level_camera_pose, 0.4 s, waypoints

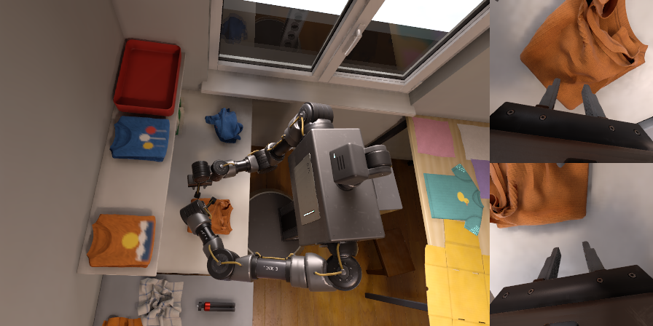R -31 1367 351, -4 100 -7, -99 -5 -14, 42. L -17 1375 198, 1 100 3, 60 2 -80, 42. Base. Camera 1434, 13 93 33, 99 -14 0
R492842338496600493401495486042 L496844299501600503560502420042 B500500500

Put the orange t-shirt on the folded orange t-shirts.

R488844328498600493400498496042 L492844294501600505590501456042
